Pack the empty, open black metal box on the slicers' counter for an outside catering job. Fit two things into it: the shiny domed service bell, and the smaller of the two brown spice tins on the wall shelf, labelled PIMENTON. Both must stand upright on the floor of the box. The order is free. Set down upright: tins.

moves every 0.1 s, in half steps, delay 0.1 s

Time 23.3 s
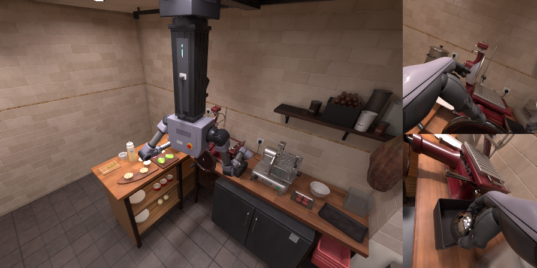C530 R608788587502600499483502598066t515506624i524586625m505588625r486581622l465581610e562734504 L482727619591541509496530405096t515512623i526395624m505394625r484394622l460398603e390717525

R475564535489502484500
R483590526490500486500
R493604511
R496598507
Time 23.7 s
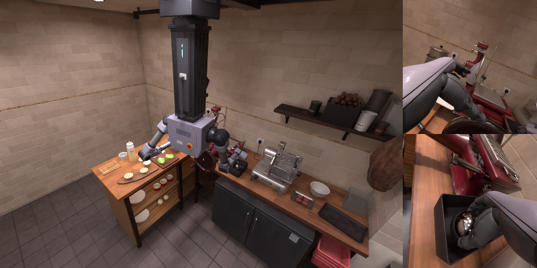C530 R605804592510599492484510598066t515507624i524586625m505588625r486581622l465581610e556734514 L482727619591541509496530405096t515512623i526395624m505394625r484394622l460398603e390717525

R500574500
R500548500
R502530499
R500524500
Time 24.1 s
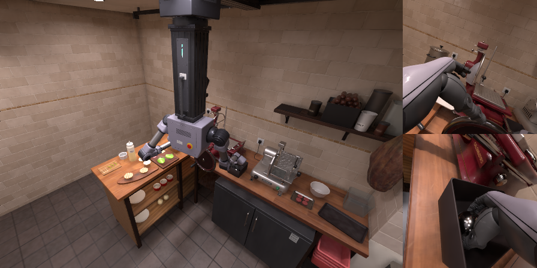C530 R605816592510599492484510598066t515507624i524586625m505588625r486581622l465581610e558732519 L482727619591541509496530405096t515512623i526395624m505394625r484394622l460398603e390717525

R500514500
hold
Ri500488500m500493500r499499500
hold
Rt501519499i500491500m500495500
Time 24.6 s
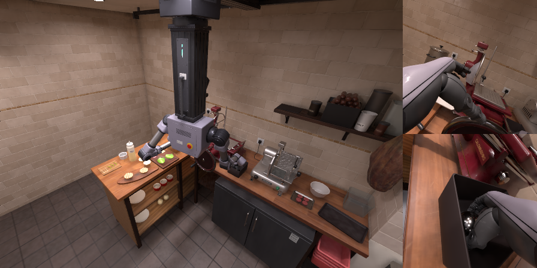C530 R605817593510599493484509598066t515506624i524585625m505588625r486581622l465581610e558732519 L482727619591541509496530405096t515512623i526395624m505394625r484394622l460398603e390717525

Rt500506500i500497500m500498500r500499500
R499508496t500499500i500499500m500500499r500499500
Ri500501500m500501500r500501500l500501500
R499506496t500499500l500502500
Ri500501500m500502500r500502500
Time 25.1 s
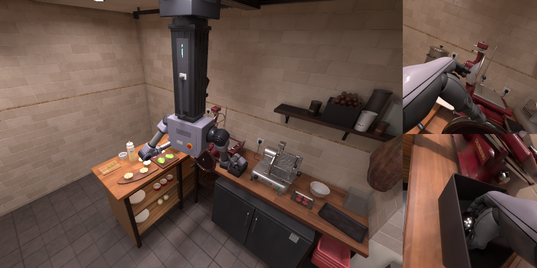C530 R605818593510599493484509598070t515503624i524587625m505589625r486581622l465582610e558732520 L482727619591541509496530405096t515512623i526395624m505394625r484394622l460398603e390717525

Rt500498500i500502500m500503500r500504500l499503500
Rt500495500i501508500m500507500r499509500l499505500
Rt500493500i501510500m500509500r499513500l498508498
Rt500496500m500505500r499511500l499506498
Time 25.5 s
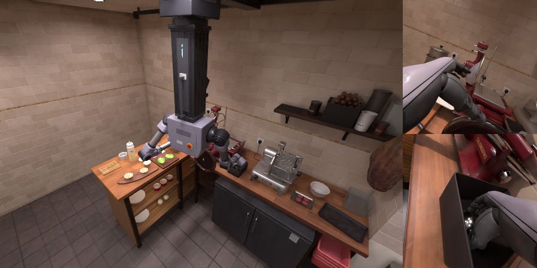C530 R605818592510599492484510598083t514498624i525595625m505596625r485590622l463589609e558732520 L482727619591541509496530405096t515512623i526395624m505394625r484394622l460398603e390717525

Ri500502500m500501500l499506498
Ri500499500m500498500
R500498500i500498500
R500486500
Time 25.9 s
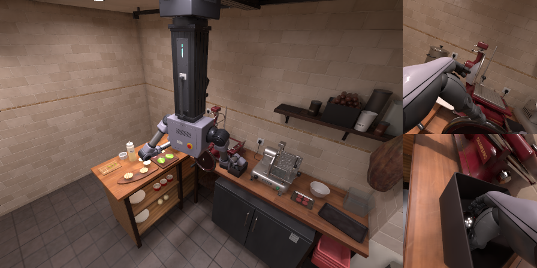C530 R605818592510599492484510598085t514497624i525597625m505597625r485596622l462594607e558732520 L482727619591541509496530405096t515512623i526395624m505394625r484394622l460398603e390717525

R499470498498502501500
R499450498
R500432500
R500412500
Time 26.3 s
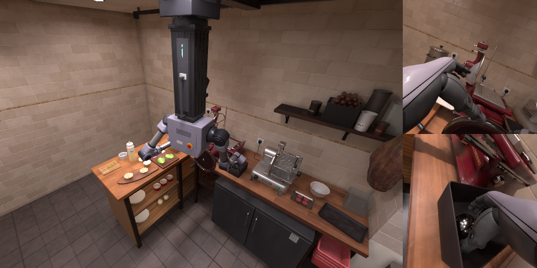C530 R605809592510599491485510598085t514497624i525596625m505596625r485596622l462594607e556734516 L482727619591541509496530405096t515512623i526395624m505394625r484394622l460398603e390717525

R501394502t501502500i500497500m500498500r500499500l500498501
R502384501499500498500t501503500i500499500m500499500r500496500
R505382503t500507501i500496501m500498500
R511382503499504496500t500501500i500498500r500500499
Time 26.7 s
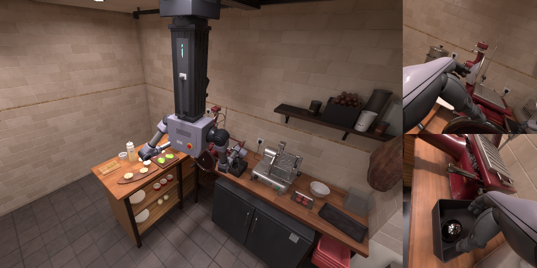C530 R605786592511599491485510598080t515500625i525594625m505595625r485593622l462592608e554735512 L482727619591541509496530405096t515512623i526395624m505394625r484394622l460398603e390717525

R518382505500506494500t500503500i500498500r500499500
R524384510502508493500t500511500i500494500m500497500
R529382512503512491500t500501500i500499500m500499500
R531386512503514491500t500497500i500501500m500499500
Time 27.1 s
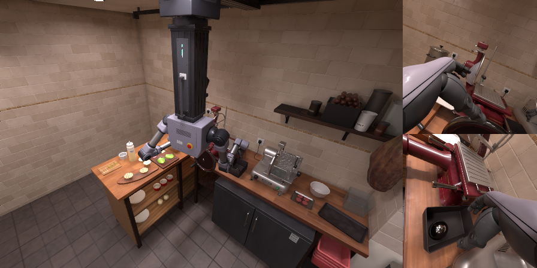C530 R609765593515598492490510599069t515507625i524589626m505593625r485593622l462592608e556734514 L482727619591541509496530405096t515512623i526395624m505394625r484394622l460398603e390717525

R533386511505516488500
R534388511507518488500
R535388513507518488500
R536386510509520489500
